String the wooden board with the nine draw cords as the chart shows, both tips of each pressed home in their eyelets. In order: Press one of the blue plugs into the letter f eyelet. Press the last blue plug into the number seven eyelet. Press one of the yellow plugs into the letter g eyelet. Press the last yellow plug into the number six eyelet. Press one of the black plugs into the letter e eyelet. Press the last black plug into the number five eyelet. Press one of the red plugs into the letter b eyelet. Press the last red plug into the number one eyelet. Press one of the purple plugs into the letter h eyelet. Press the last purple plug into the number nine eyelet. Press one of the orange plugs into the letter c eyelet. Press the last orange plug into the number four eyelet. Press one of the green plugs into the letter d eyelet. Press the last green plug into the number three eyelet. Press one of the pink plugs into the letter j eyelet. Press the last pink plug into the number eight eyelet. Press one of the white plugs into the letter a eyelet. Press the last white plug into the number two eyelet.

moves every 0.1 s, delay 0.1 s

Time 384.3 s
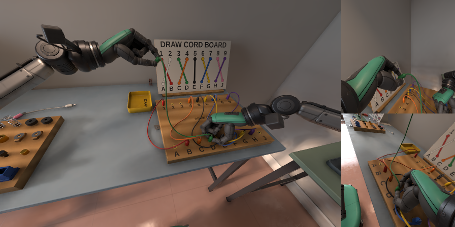C543 R536583310475594475421495561003t518533606i518559607m506543568r490541561l479540555e625532247 L487528340588547506470566431001t515464624i516442625m506455563r490457556l478458550e391550257

R502496502t499494500i499503500m500501504r500500502l500500502
R504493504r500500502l500500502
R507487508t499500500r500500502
R508480512501500500500t500502500
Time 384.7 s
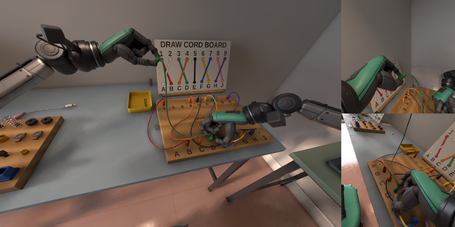C543 R537581311475594475421495561016t517524607i517568607m506543574r490541564l479539559e625532247 L487528340588547506470566431001t515464624i516442625m506455563r490457556l478458550e391550257

R504472513503498500500t500503500r500499501
R498466512506496500500
R488462509511493501500
R479459507515490501500
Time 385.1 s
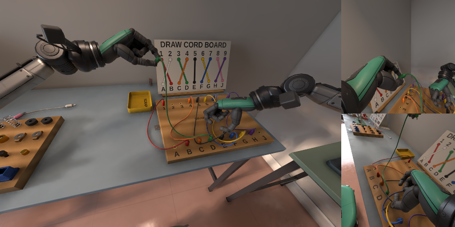C543 R539570316476595479420492559014t517526607i517567607m506543575r490540566l479539560e625531249 L487528340588547506470566431001t515464624i516442625m506455563r490457556l478458550e391550257

R472457505519488501500
R468457504521487501500
R467457504521486501500
R468457504521486501500e491490525
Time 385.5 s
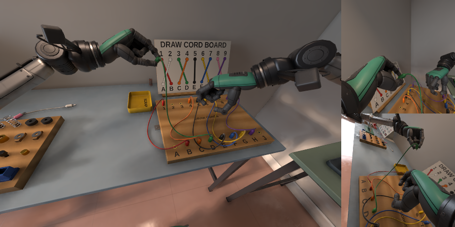C543 R528552320476597501411478540014t517527607i517567607m506543575r490540566l479539560e622530257 L487528340588547506470566431001t515464624i516442625m506455563r490457556l478458550e391550257

R468458504521486502500e489488523
R468458504521486502500e487488524
R468458504521486502500e485488525
R468459505521487502500
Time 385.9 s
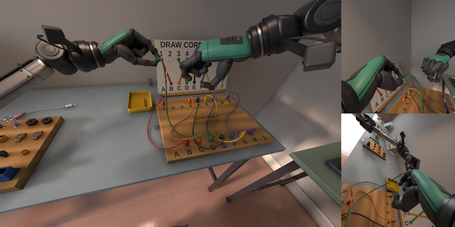C543 R514533322472592526406468511014t517527607i517567607m506543575r490540566l479539560e617525268 L487528340588547506470566431001t515464624i516442625m506455563r490457556l478458550e391550257

R471465505519488501500
R476474507516490501500
R481488511511494501500
R485500514506497501500
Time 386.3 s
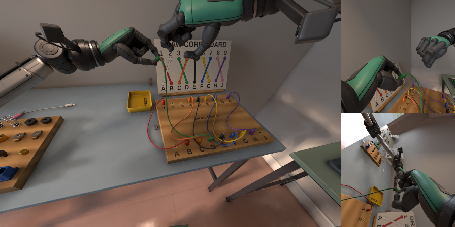C543 R501517325464582545407467485014t517527607i517567607m506543575r490540566l479539560e610520278 L487527340588547506470566431001t515464624i516442625m506455563r490457556l478458550e391550257

R488509517
R491514519
R493513515
R494509510
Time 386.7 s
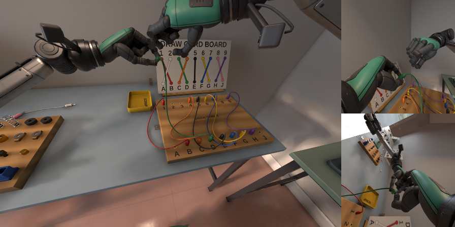C543 R495520333462579548408467481014t517527607i517567607m506543575r490540566l479539560e605521283 L487527340588547506470566431001t515464624i516442625m506455563r490457556l478458550e391550257

R497504506
hold
R500500500
hold
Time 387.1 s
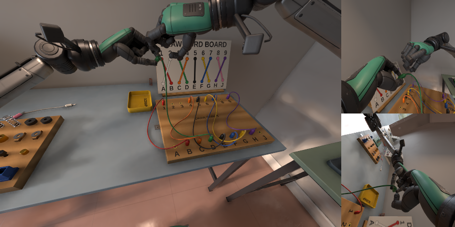C543 R494522336462579548408467481014t517527607i517567607m506543575r490540566l479539560e603521285 L487527340588547506470566431001t515464624i516442625m506455563r490457556l478458550e391550257

hold
R497502501
R494504503500501501500
R491506505500503502500
R490507506500505503500e497497502
